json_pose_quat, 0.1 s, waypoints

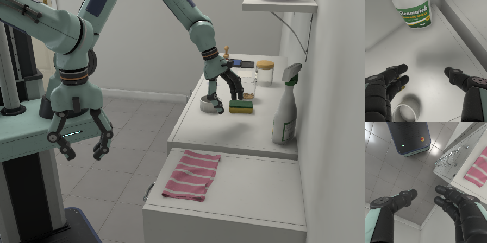R 584 61 1045, 0 0 -100, 34 94 0, 40, tips 0 -32 176, 15 31 178, -15 31 178. L 377 678 962, 29 26 -92, 31 -93 -17, 87, tips 0 56 177, 15 -54 179, -15 -54 178. Camera 1382 -171 1501, -76 49 -43, 54 84 0
{"right": {"position": [0.584, 0.061, 1.045], "rotation": [0.002, -0.172, -0.985, -0.002], "gripper": 0.040, "thumb": [0.000, -0.032, 0.176], "index": [0.015, 0.031, 0.178], "middle": [-0.015, 0.031, 0.178]}, "left": {"position": [0.377, 0.678, 0.962], "rotation": [0.111, -0.970, -0.143, -0.165], "gripper": 0.087, "thumb": [0.000, 0.056, 0.177], "index": [0.015, -0.054, 0.179], "middle": [-0.015, -0.054, 0.178]}}

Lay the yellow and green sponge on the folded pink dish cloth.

{"right": {"position": [0.585, 0.061, 1.045], "gripper": 0.041, "thumb": [0.000, -0.033, 0.177]}, "left": {"position": [0.343, 0.720, 0.959], "rotation": [0.129, -0.944, -0.241, -0.183], "thumb": [0.000, 0.055, 0.177]}}
